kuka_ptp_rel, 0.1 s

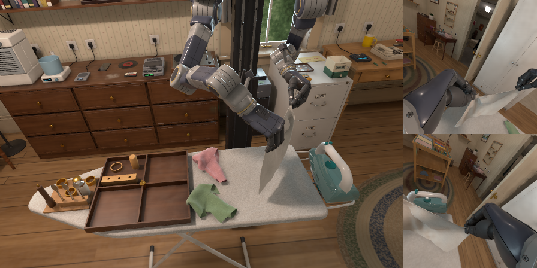R joints 23 57 -44 67 68 -75 -31, 606 -76 1166, -3 20 -98, 58 80 14, 0, tips 14 44 125, 21 52 126, 4 50 127, -12 47 122, -28 49 109. L joints -2 -27 -36 127 119 51 -66, 400 69 1162, 70 -48 -52, -60 -80 -7, 0, tips 15 -43 125, 23 -50 125, 4 -49 127, -13 -47 122, -28 -49 109. Torso joints 795. Base. Camera 1123 -302 1649, -77 3 -64, 8 100 -5

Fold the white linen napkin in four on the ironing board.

R: PTP_REL {A1 0.50, A2 -0.29, A3 0.02, A4 0.62, A5 -0.03, A6 -0.34, A7 0.00}
L: PTP_REL {A1 1.16, A2 1.42, A3 -2.69, A4 0.16, A5 0.88, A6 3.99, A7 1.43}
